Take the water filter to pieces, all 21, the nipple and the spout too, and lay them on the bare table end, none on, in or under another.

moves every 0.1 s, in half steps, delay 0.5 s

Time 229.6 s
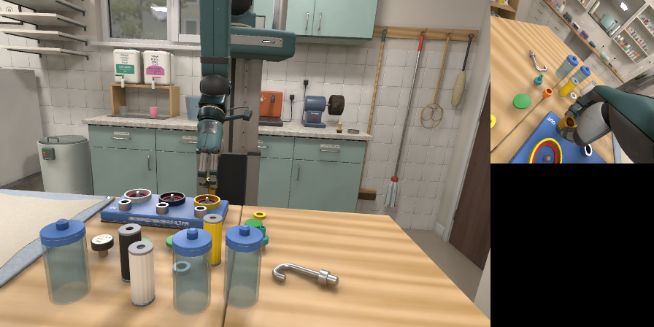C515 R489558414499600500500500400016t514531624i522564626m504560624e486417440

R576548504499482498500
R550552503499490498500
R527542503
R510528503500498500500
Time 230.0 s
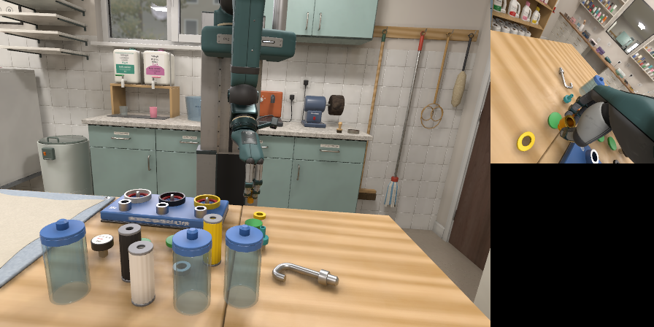C515 R512564415499600500520500402016t514531624i522564626m504560624e503423440

R503514501
R500504500
hold
hold
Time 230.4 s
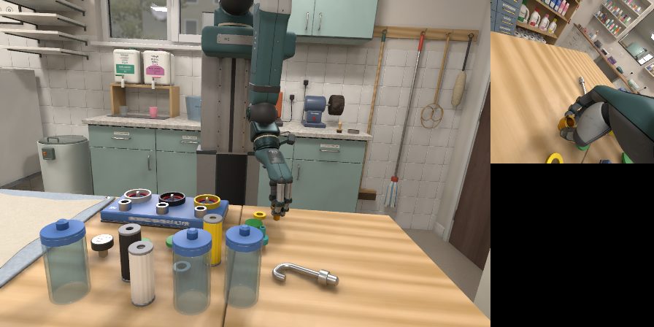C515 R524574415500600500529500404016t514531624i522564626m504560624e512433442

R500502500t504519494i498485495m501497499
Rt501507499i499495499m500499500
Rt500499500i500501500m500501500
Rt500497500i500503500m500503500
